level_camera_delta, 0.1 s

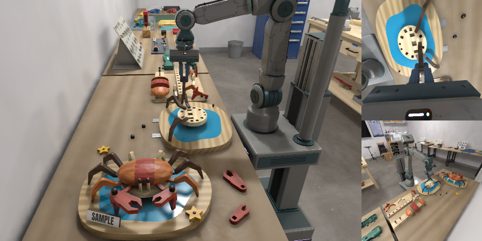R 15 398 1018, 0 100 -6, -100 0 4, 10. Base. Camera 593, 0 50 86, 100 0 0

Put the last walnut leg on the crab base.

R506500452501501500490 B500500500
